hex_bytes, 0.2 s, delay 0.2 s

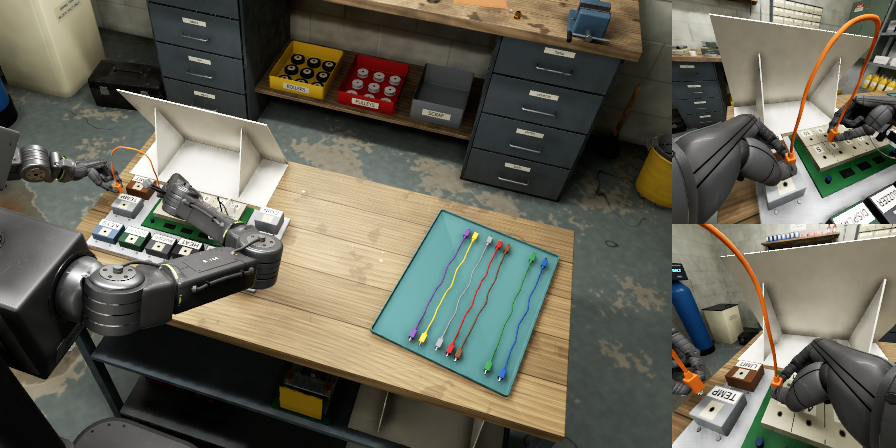R -402 1113 1099, -64 72 26, 33 -5 94, 0, tips 14 31 104, 13 48 105, 6 37 52, -8 36 47, -18 35 43. L -517 1104 1102, 66 72 -24, -32 -2 -95, 1, tips 12 -31 105, 13 -50 105, 6 -38 53, -9 -36 47, -19 -35 43. Base. Camera 1214, 3 74 67, 100 -5 0

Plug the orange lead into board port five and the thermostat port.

7D680182E800800800FFF8008008008008008008008008008008008008008008007D47FC824800800800FFF800800800800800800800800800800800800800800800800800800
